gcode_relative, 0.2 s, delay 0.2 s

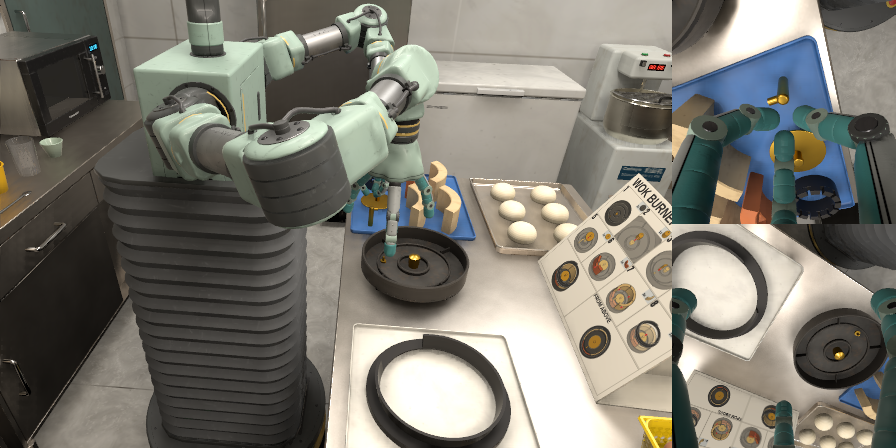R 388 -241 282, 0 0 -100, 0 100 0, 142, tips 0 -82 147, 71 41 147, -71 41 147. L 372 189 110, 0 -1 -100, -98 -18 0, 13, tips 0 17 145, 11 -6 143, -12 -7 143. Base. Camera 334 -914 688, -5 85 -53, 100 7 3

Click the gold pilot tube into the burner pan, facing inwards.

T1 G91 G1 X0.1 Y-0.5 Z-0.1
T2 G91 G1 X0.1 Y-2.4 Z-26.4 A0.4 B0.0 C1.1 S28.0
